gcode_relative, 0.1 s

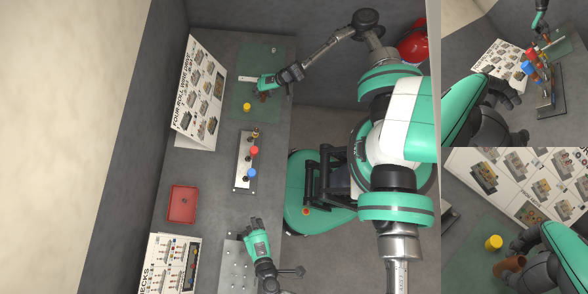R 439 -263 116, 0 0 -100, 100 0 0, 17, tips 15 30 124, 23 61 125, 6 64 125, -10 41 59, -21 40 54. L 418 304 208, 14 -38 -91, -32 86 -40, 37, tips 15 -21 124, 24 -73 125, 6 -73 125, -10 -41 66, -21 -40 59. Base. Camera 493 336 1281, 8 -28 -96, -99 -13 -5

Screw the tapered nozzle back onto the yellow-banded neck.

T1 G91 G1 X0.2 Y1.8 Z16.0 A0.0 B0.0 C0.0 S2.9
T1 M100 (ring) 0.1 0.6 -1.1
T2 G91 G1 X0.0 Y0.0 Z0.0 A0.0 B0.0 C0.0 S37.3
